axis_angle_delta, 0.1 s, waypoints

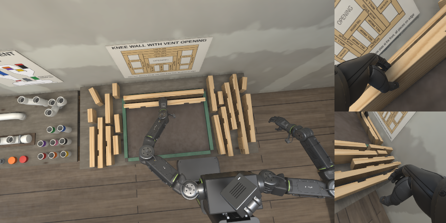R 384 -417 251, 0 -1 -100, 88 47 0, 48, tips 13 9 104, 18 70 105, 4 70 105, -10 70 102, -23 72 92. L 652 291 88, 30 -1 -96, -95 7 -30, 32, tips 12 -16 104, 17 -61 105, 3 -61 105, -10 -60 102, -23 -59 91. Base. Camera 301 302 1460, 20 -2 -98, -10 -100 0

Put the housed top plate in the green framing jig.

right position: -0.1 0.0 0.0; rotation: 0.26 -0.29 -0.92 0.8; gripper: 4.9; thumb: 0.0 -0.1 0.0; index: 0.0 0.0 0.0; middle: 0.0 0.0 0.0; ring: 0.0 0.0 0.0; little: 0.0 0.0 0.0
left position: 0.3 -0.1 0.3; rotation: -1.00 -0.06 0.00 0.7; gripper: 1.8; thumb: 0.3 -3.8 -1.6; index: -0.1 2.0 -0.6; middle: 0.0 1.1 -0.4; ring: 0.0 0.4 -0.1; little: 0.0 0.0 0.0
base: 0.0 0.0 0.0
